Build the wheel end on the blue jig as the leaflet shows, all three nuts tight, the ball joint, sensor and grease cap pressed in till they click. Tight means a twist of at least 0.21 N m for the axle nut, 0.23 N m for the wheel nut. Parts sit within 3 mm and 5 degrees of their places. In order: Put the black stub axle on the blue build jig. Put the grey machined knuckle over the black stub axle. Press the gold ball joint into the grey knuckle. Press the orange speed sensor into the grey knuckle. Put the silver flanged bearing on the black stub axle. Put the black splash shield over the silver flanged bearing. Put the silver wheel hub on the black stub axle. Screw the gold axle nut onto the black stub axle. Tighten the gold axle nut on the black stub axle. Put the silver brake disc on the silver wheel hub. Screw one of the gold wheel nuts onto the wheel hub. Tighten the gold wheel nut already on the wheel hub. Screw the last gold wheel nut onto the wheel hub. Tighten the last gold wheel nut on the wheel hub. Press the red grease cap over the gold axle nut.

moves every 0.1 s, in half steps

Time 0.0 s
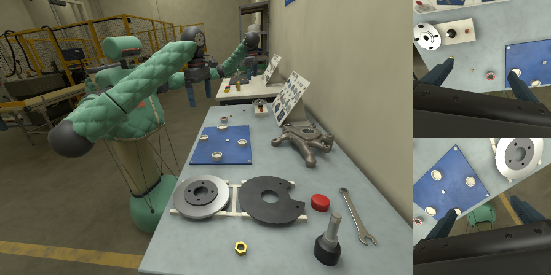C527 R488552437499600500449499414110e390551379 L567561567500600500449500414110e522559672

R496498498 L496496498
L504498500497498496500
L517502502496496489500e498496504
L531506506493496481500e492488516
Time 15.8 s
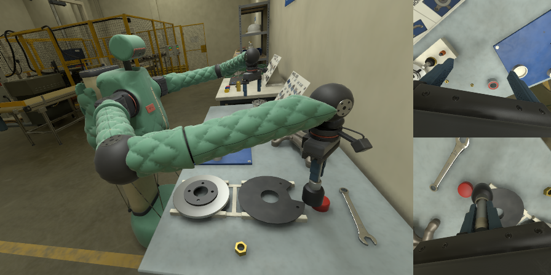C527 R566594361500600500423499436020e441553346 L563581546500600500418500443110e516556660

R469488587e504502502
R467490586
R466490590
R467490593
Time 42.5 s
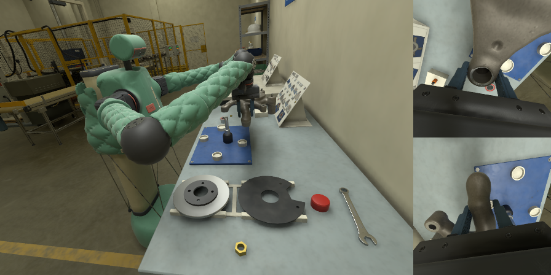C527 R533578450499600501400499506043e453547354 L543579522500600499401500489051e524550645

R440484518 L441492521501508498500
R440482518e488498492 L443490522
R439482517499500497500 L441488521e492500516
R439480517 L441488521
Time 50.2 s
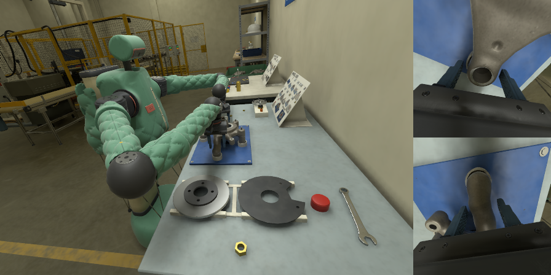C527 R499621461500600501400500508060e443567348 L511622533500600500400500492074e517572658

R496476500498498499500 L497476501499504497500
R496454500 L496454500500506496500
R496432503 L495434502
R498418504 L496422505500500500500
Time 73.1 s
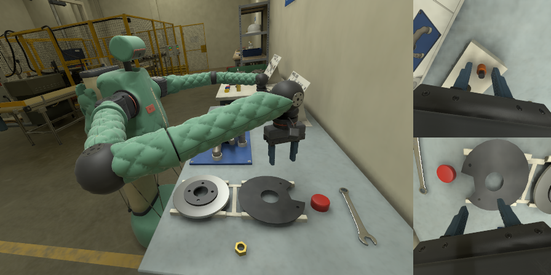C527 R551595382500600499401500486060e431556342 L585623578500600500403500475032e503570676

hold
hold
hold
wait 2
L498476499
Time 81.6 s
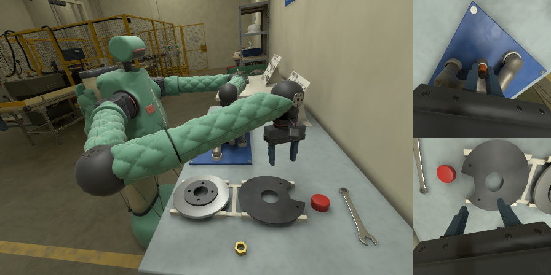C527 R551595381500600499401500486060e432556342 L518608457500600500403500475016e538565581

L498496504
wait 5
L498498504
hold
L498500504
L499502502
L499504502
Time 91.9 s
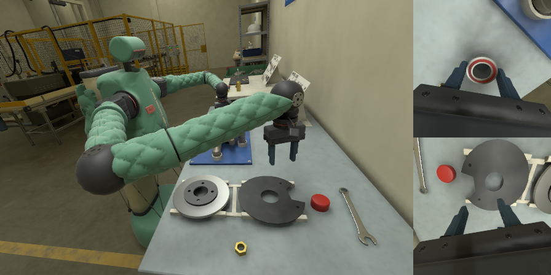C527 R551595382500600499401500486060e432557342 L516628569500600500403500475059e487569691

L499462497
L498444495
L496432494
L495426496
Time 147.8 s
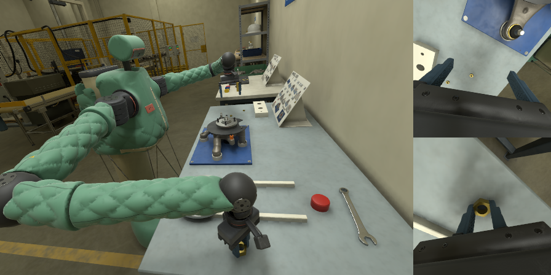C527 R508632334500600500424500435029e382563331 L530582554500600500400500492110e504554675

hold
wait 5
R498476508
R498452514
R498430519
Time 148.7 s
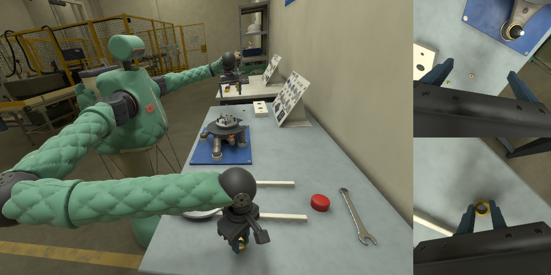C527 R508628336500600500424500435029e382562331 L530582554500600500400500492110e504554675

R498418523
R498418528
R498426532
R500440547
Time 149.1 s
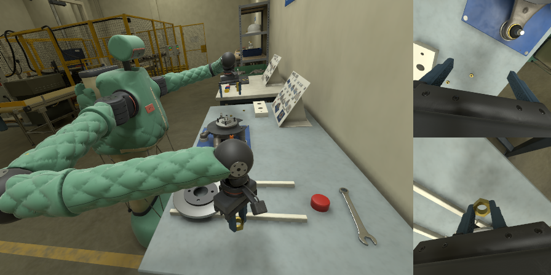C527 R508612341500600500424500435029e381560331 L530582554500600500400500492110e504554675

R503452563
R503462577e531492499
R504468584 L498498504
R504472584500500500500
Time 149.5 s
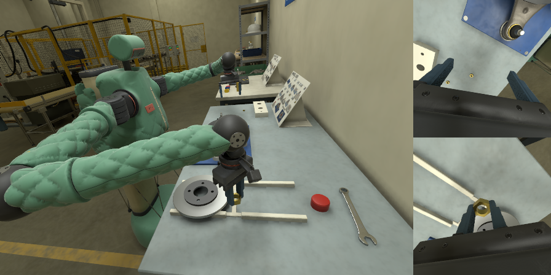C527 R508604356500600500424500435029e385558331 L530582554500600500400500492110e504554675

R501474585
R503474581
R505476578
R505474582e547492505 Le505506494
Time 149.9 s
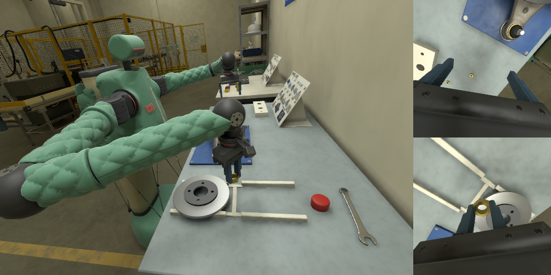C527 R510599373500600500424500435029e391558332 L530582554500600500400500492110e504554675

R500472582 Le504500495
R500472582
R501472585
R501474585
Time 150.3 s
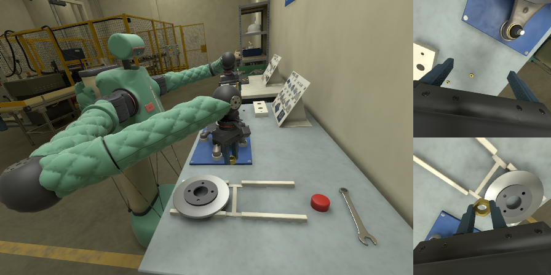C527 R510594391500600500424500435029e400556333 L530582554500600500400500492110e504553675

R502474583
R500474582
R500474582
R502474583
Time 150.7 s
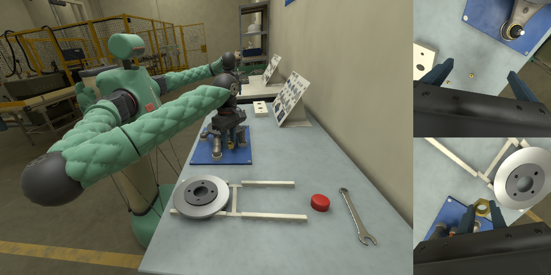C527 R511589409500600500424500435029e411555335 L530582554500600500400500492110e504553675

R504472584e569486522
R502474583 Le504502495
R501476587e574490527
R501484585 L497494501500500500500e504496495
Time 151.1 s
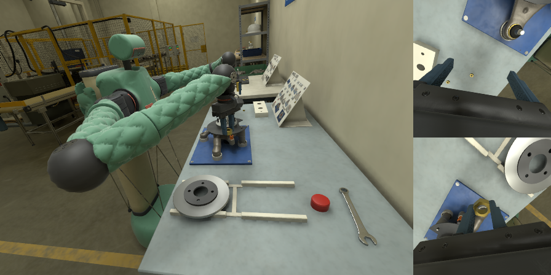C527 R512584427500600500424500435029e424550339 L530582555500600500400500492110e504553675

R502498583
R506494585
R504498584
R504498584
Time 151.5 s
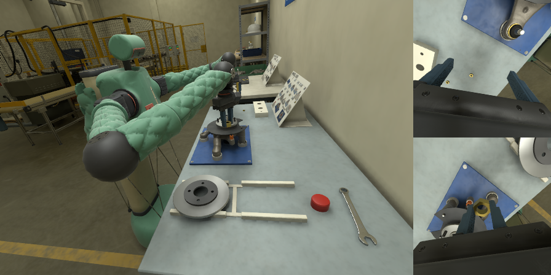C527 R513584445499600500424499435029e439550346 L530583554500600500400500492110e504553675

R504498584e573494542
R501498585
R499496586
R498496583
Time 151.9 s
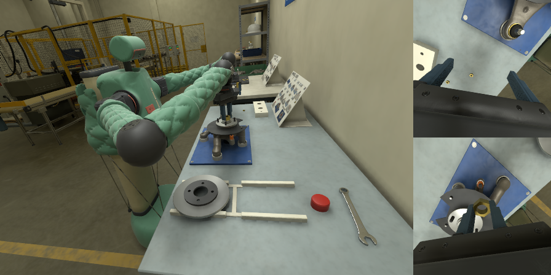C527 R514584464499600500424499435029e454548355 L530582555500600500400500492110e504554675

R500498584e571494552
R501498585
R503498581
R503508572
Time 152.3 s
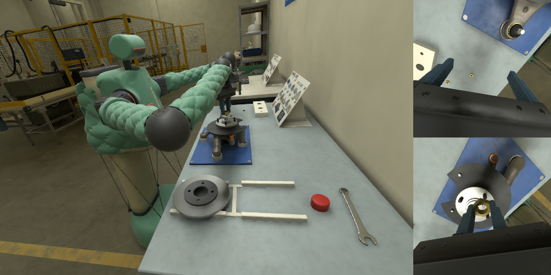C527 R514584482499600500424499435029e468546366 L530583555500600500400500492110e504553675

R502516561
R500524533
R498524508
R499514497e502510501
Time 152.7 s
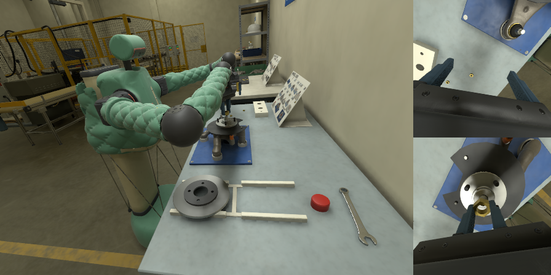C527 R515589490499600500424499435029e475549372 L530583555500600500400500492110e504553675

hold
hold
hold
hold
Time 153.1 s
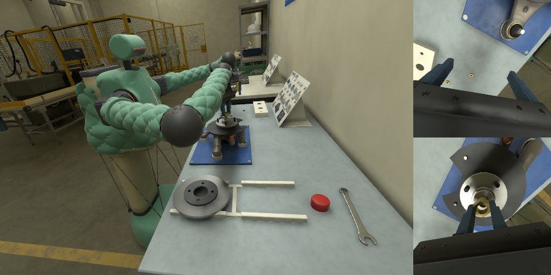C527 R515590490499600500424500435029e475548372 L530583555500600500400500492110e504553675

R496498498
R495498496
R496500494
R495500496
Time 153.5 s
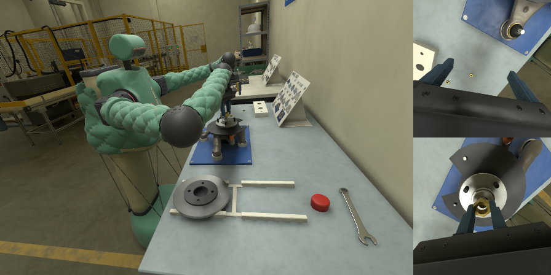C527 R515590490499600500424500435029e474549372 L530583555500600500400500492110e504553675

hold
hold
hold
R498498499
R497500501
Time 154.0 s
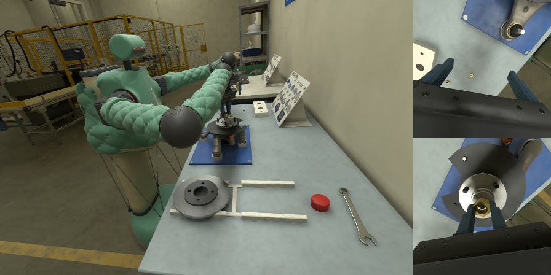C527 R515590490499600500424500435029e474549371 L530583555500600500400500492110e504553675

R498500504
R499500502
R498500499
R497502496
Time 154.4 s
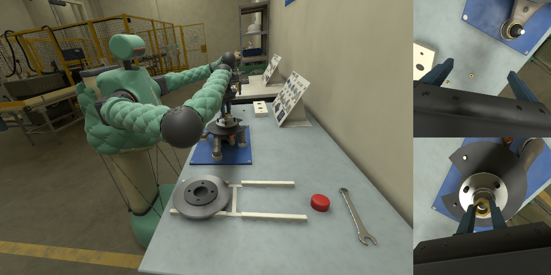C527 R515591490499600500424500435029e475549372 L530583555500600500400500492110e504553675

hold
R496498498
hold
R498496499
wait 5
R495498497
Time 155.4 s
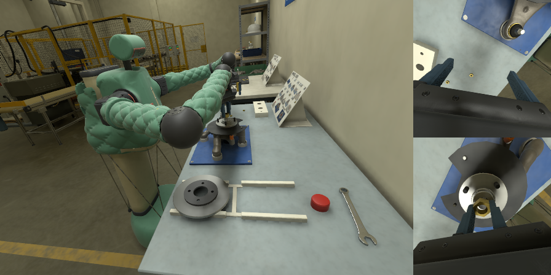C527 R515591490499600500424500435029e474549372 L530583555500600500400500492110e504553675

hold
R495496497
R496498498
hold
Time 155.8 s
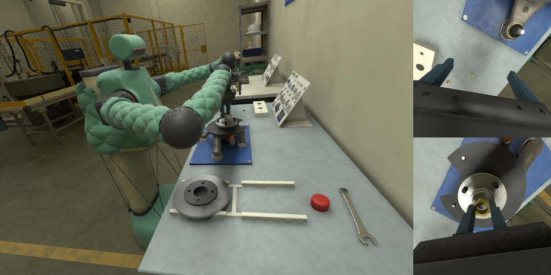C527 R514591490499600500424500435029e474549371 L530582555500600500400500492110e504553675

R496500498
R496500498
R498502499
hold
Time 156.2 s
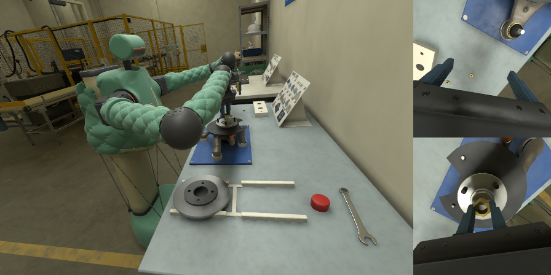C527 R514592490499600500424500435029e474550371 L530583555500600500400500492110e504553675

R498500499
hold
R496500498
R496500498
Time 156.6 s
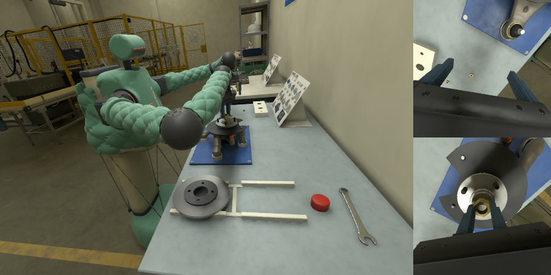C527 R514593490499600500424500435029e474550371 L530583555500600500400500492110e504553675

R498500499
R499500497
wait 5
R498496499
hold
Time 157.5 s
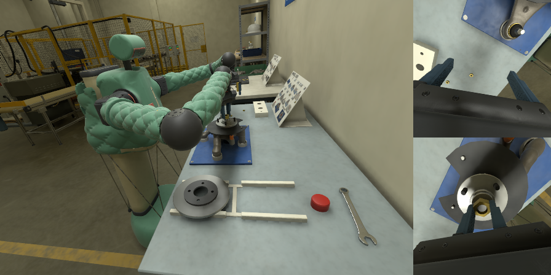C527 R515593490499600500424500435029e474550371 L530583555500600500400500492110e504553675

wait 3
R496500500
hold
hold
R498498499
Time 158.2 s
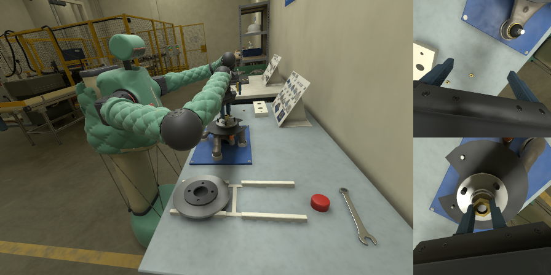C527 R514593490499600500424500435029e474551371 L530583555500600500400500492110e504553675

R498500499
hold
R496500498
R496500498
